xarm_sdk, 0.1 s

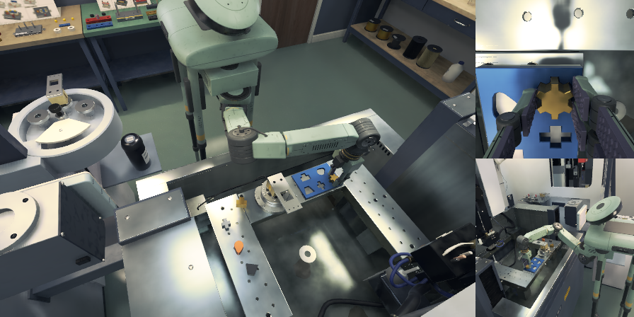R 666 234 41, 0 0 -100, 100 -1 0, 34. Base. Camera 965 -320 814, -54 25 -80, 39 92 3
arm.set_servo_cartesian([666.5, 233.6, 41.3, 179.9, -0.3, 89.6])
arm.set_gripper_position(242)
base.move(0.0, 0.0, 0.0)

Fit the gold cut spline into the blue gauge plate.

arm.set_servo_cartesian([666.3, 232.6, 37.3, 180.0, -0.1, 89.5])
arm.set_gripper_position(174)
